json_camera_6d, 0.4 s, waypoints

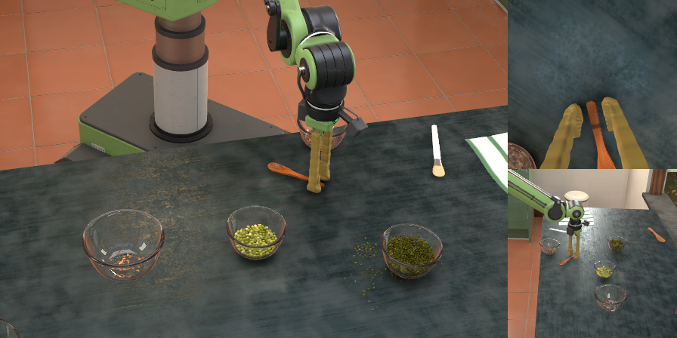R 124 18 1616, -1 76 65, -48 56 -67, 24. Camera 1075, 3 -76 -65
{"arm": {"position": [0.124, 0.018, 1.616], "rotation": [0.877, 0.316, -0.362, -0.481, 0.564, -0.672], "gripper": 0.024}}

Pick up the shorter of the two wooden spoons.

{"arm": {"position": [0.123, 0.016, 1.615], "rotation": [0.877, 0.315, -0.363, -0.480, 0.564, -0.672], "gripper": 0.024}}
